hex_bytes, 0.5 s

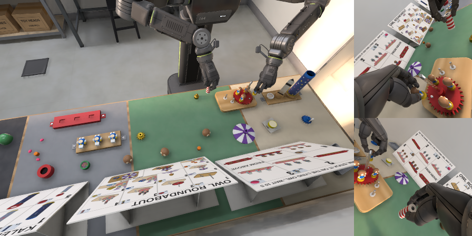R 162 581 500, 2 100 -1, 47 -2 -88, 11, tips 12 26 104, 19 49 105, 5 51 105, -9 36 47, -18 35 43. L 393 613 516, 0 100 -3, 36 3 93, 12, tips 12 -26 105, 21 -49 105, 5 -53 105, -9 -36 47, -18 -36 43. Base. Camera 726, 2 87 50, 100 -3 0

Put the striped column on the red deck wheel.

800800800800800800FE380080080080080080080080080080080080080080080083E803930800800800FFF800800800800800800800800800800800800800800800800800800
